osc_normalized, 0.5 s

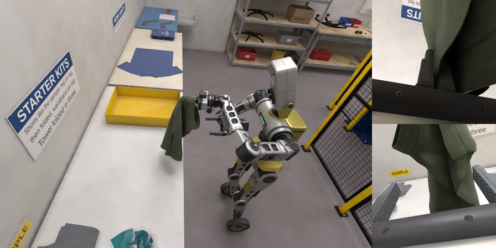R 431 39 1204, 100 8 3, 8 -100 0, 110. L 590 8 1361, 98 -18 -12, 18 98 0, 4. Base. Camera 687 883 2010, -10 -72 -68, -99 4 11

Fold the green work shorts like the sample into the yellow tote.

[0.000, 0.000, 0.000, 0.000, 0.000, 0.000, -1.00, 0.000, 0.000, 0.000, 0.000, 0.000, 0.000, 0.91, 0.000, 0.000, 0.000]
